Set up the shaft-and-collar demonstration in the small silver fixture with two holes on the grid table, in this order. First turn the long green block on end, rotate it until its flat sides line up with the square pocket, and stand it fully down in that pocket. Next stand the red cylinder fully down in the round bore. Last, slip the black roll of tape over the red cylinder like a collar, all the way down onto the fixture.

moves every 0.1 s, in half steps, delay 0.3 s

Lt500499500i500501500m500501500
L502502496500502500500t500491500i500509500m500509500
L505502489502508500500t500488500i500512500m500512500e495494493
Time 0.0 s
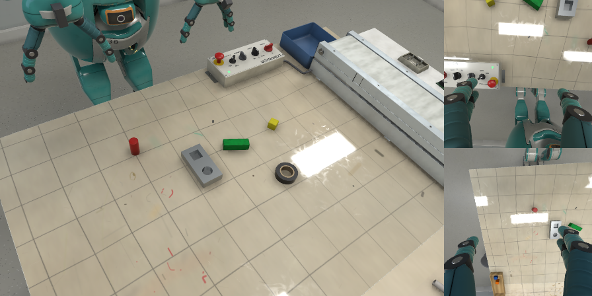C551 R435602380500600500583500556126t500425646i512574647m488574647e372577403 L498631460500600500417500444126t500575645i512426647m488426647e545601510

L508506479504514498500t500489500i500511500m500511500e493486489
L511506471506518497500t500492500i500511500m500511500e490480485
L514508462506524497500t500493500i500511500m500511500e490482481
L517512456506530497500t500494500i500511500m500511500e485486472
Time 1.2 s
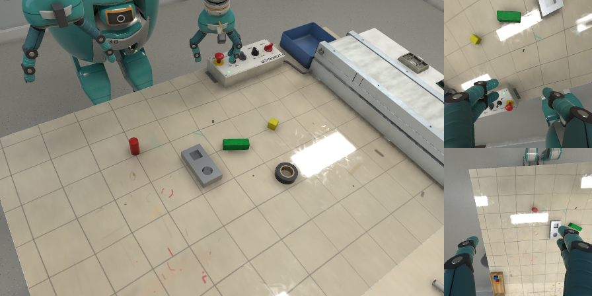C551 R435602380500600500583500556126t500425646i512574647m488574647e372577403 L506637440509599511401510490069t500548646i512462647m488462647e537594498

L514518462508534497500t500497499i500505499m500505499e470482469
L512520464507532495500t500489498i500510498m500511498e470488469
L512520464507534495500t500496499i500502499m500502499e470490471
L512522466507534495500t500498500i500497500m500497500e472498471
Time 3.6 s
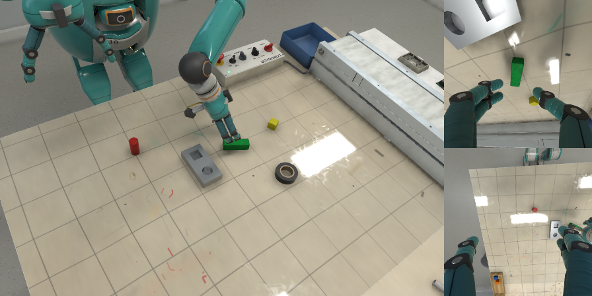C551 R435602380500600500583500556126t500425646i512574647m488574647e372577403 L519669405546589506485501599048t500533645i512468647m488468646e513603472

hold
hold
L500502500
L500506500
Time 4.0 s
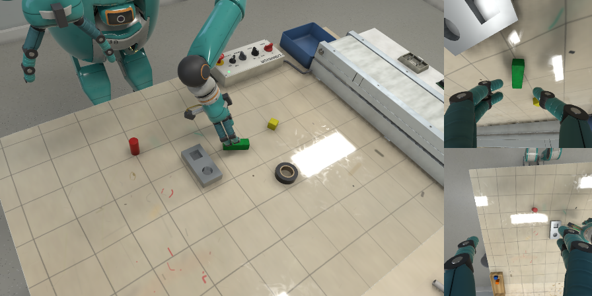C551 R435602380500600500583500556126t500425646i512574647m488574647e372577403 L519671405547588505490500599048t500533645i512468647m488468646e513604472

L500510500
L500512500
L500512500
L500510500
L500510498
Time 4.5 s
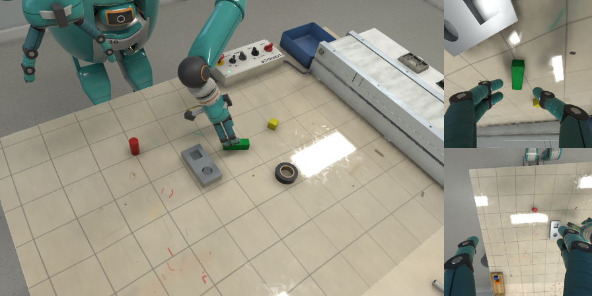C551 R435602380500600500583500556126t500425646i512574647m488574647e372577403 L519672405547588505490500599048t500533645i512468647m488468646e513604472

L500512498
L500512500
L502512500
L502512500
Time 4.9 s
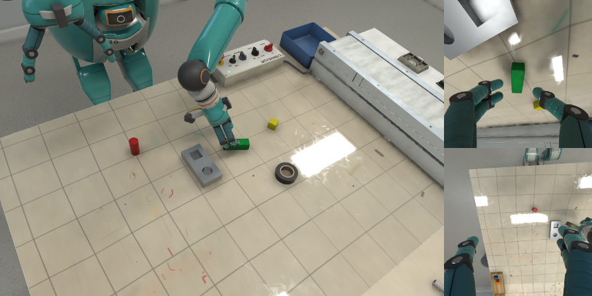C551 R435602380500600500583500556126t500425646i512574647m488574647e372577403 L519674405547588505490500599048t500533645i512468647m488468646e513606471

L500510500
L500510498
L500510498502502502500
L500512500
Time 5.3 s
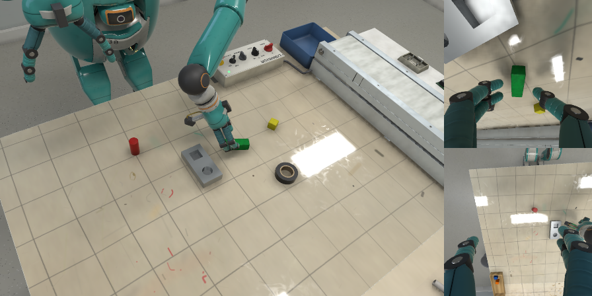C551 R435602380500600500583500556126t500425646i512574647m488574647e372577403 L519677405547588505489500599048t500533645i512468647m488468646e513607471

L500512500500500500500
L502512500
L500510500
L500510500
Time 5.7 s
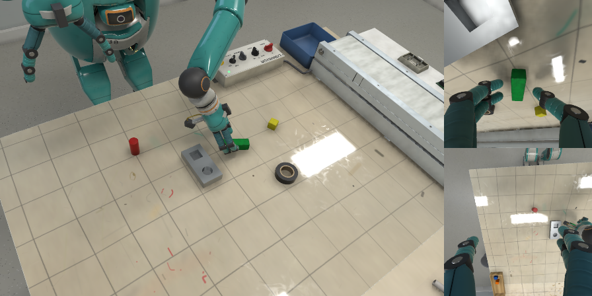C551 R435602380500600500583500556126t500425646i512574647m488574647e372577403 L519679404546589505490499600048t500533645i512468647m488468646e512609471

L500510500
L500512500
L500508498
hold
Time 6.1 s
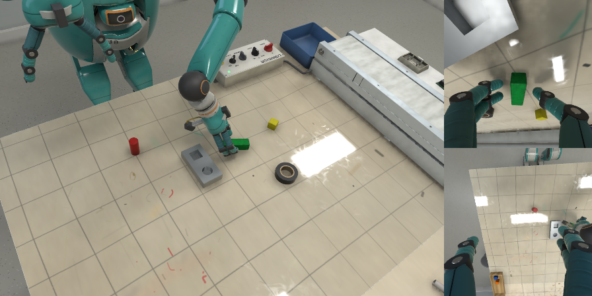C551 R435602380500600500583500556126t500425646i512574647m488574647e372577403 L519682404546588505490499600048t500533645i512468647m488468646e512610470

hold
Li500501500
Lt500495500i500505500m500504500
hold
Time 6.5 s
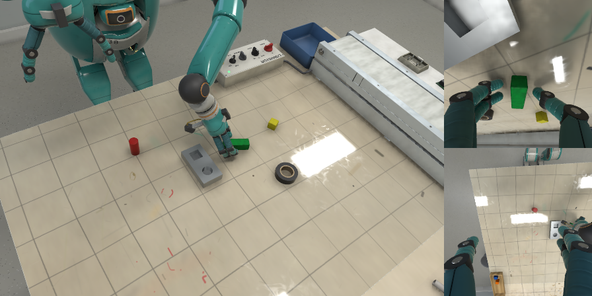C551 R435602380500600500583500556126t500425646i512574647m488574647e372577403 L519683404546588505490500599048t500533645i512468646m488468646e512611470

Lm500504500
Lt500495500i500505500m500504500
Lt500495500i500505500m500504500
Lm500504500
Lt500496500i500505500m500504500
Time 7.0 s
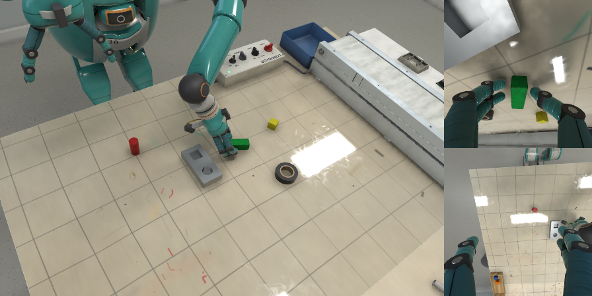C551 R435602380500600500583500556126t500425646i512574647m488574647e372577403 L519683404546588505490500600040t500529645i512472646m488471646e512611470

Lt500496500i500505500m500504500
Lt500496500m500504500
Lt500496500i500505500m500504500
Lt500496500i500504500m500504500
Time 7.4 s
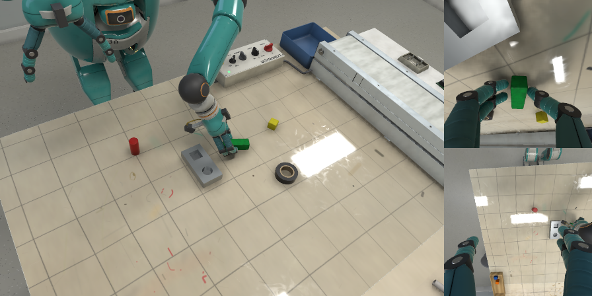C551 R435602380500600500583500556126t500425646i512574647m488574647e372577403 L519683404546588505490500600029t500523645i512477646m488476646e512611470

Lt500501500i500499500m500504500
Lt500501500i500499500m500500501
Lt500492497i500506498m500504499
Lt500484494i500512496m500509497
Lt500480492i500516495m500514495
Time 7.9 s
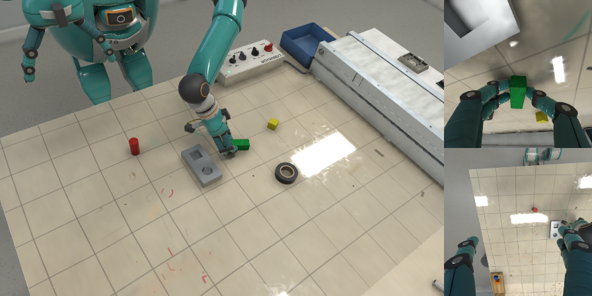C551 R435602380500600500583500556126t500425646i512574647m488574647e372577403 L519683404546588505490500599023t500520646i512480647m488480646e512611470

Lt500485494i500513495m500512495
Lt500489496i500511497m500510497
hold
Lm500509497
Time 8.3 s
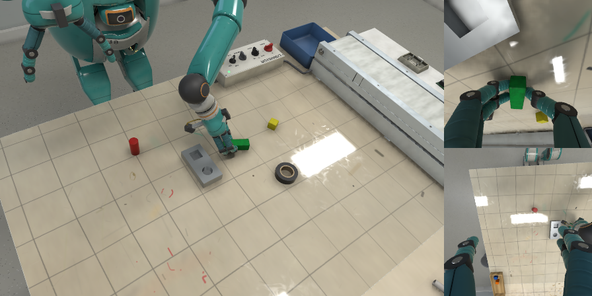C551 R435602380500600500583500556126t500425646i512574647m488574647e372577403 L519683404546588505490499600020t500518645i512481646m488481646e512611470

hold
L500494500
L500484500
L498472500500500502500
L494462499498500502500
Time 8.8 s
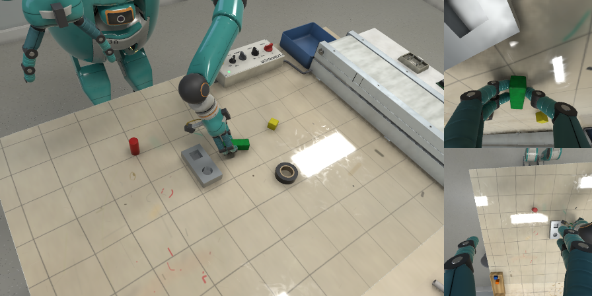C551 R435602380500600500583500556126t500425646i512574647m488574647e372577403 L519683404546588505490499600020t500518645i512481646m488481646e512611470

L491454495495498511500
L489448491492494521500
L487454492491492527500
L487466493491492529500
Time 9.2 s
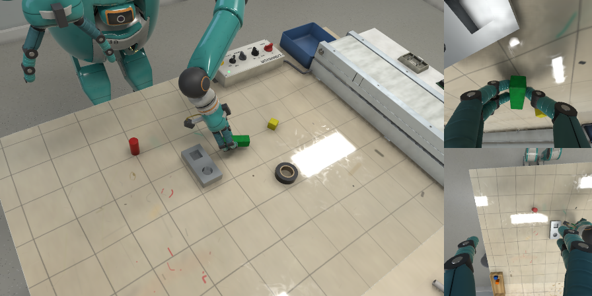C551 R435602380500600500583500556126t500425646i512574647m488574647e372577403 L519678404545589505490500600020t500518645i512481646m488481646e513608471

L487474493490492531500
L489480493490492531500
L489482493489492529500
L489486493489492529500
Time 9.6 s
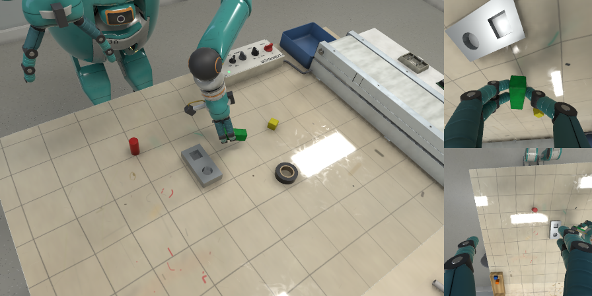C551 R435602380500600500583500556126t500425646i512574647m488574647e372577403 L515668402528596501485504599020t500518645i512481646m488481646e517604474

L487486493488492532500
L489490493488492532500
L489490493490492531500
L489492493490492531500
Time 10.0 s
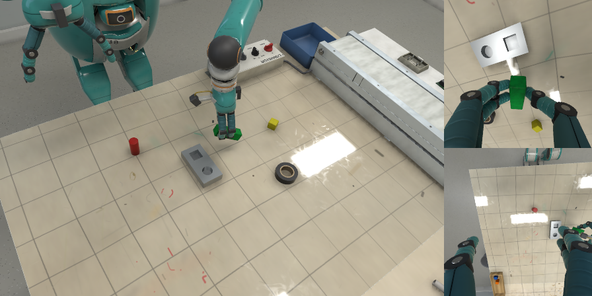C551 R435602380500600500583500556126t500425646i512574647m488574647e372577403 L512664401506600494477507597020t500518645i512481646m488481646e522604478

L489494493490492531500
L489496495489492529500
L487496493487492530500
L487496495488492532500
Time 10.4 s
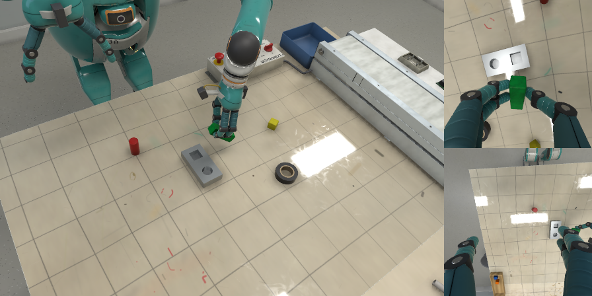C551 R435602380500600500583500556126t500425646i512574647m488574647e372577403 L509662399483597485469509595020t500518645i512481646m488481646e527607482

L489498495490492531500
L489500493490492531500
L489502491490492531500
L487502493490492531500
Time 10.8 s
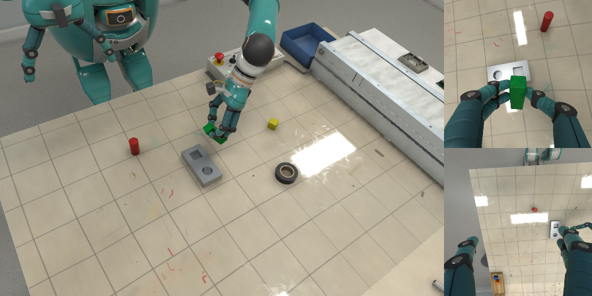C551 R435602380500600500583500556126t500425646i512574647m488574647e372577403 L506661397462589475462509592020t500518645i512481646m488481646e532613486

L487504495487492530500
L487504493487492530500e510534519
L489506493490492531500e506536515
L487510492490492531500
